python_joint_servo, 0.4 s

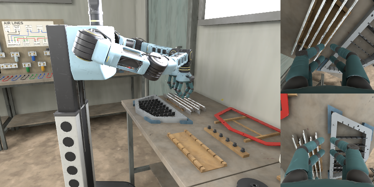R joints 66 -13 -68 53 -125 96 39, 491 105 129, 0 0 -100, -94 -34 0, 13, tips 19 -15 131, 19 14 131, -19 14 131, -19 -14 131. L joints 71 64 -82 100 -99 83 -91, 469 318 119, -1 0 -100, -60 -80 1, 13, tips 19 14 131, 19 -14 131, -19 -14 131, -19 14 131. Torso joints 740. Base. Camera 289 -970 467, -4 96 -29, 100 3 -2
right.servo_j([1.158, -0.234, -1.178, 0.921, -2.189, 1.676, 0.689])
right.gripper.move(0.013)
right.move_thumb(0.019, -0.015, 0.131)
right.move_index(0.019, 0.014, 0.131)
right.move_middle(-0.019, 0.014, 0.131)
right.move_ring(-0.019, -0.014, 0.131)
left.servo_j([1.241, 1.120, -1.428, 1.747, -1.731, 1.450, -1.587])
left.gripper.move(0.013)
left.move_thumb(0.019, 0.014, 0.131)
left.move_index(0.019, -0.014, 0.131)
left.move_middle(-0.019, -0.014, 0.131)
left.move_ring(-0.019, 0.014, 0.131)
torso.move(0.740)
base.move(0.000, 0.000, 0.000)

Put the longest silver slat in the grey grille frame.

right.servo_j([1.158, -0.234, -1.178, 0.923, -2.189, 1.677, 0.690])
right.gripper.move(0.012)
right.move_thumb(0.019, -0.014, 0.131)
left.servo_j([1.219, 0.918, -1.460, 1.440, -1.766, 1.375, -2.210])
left.gripper.move(0.012)
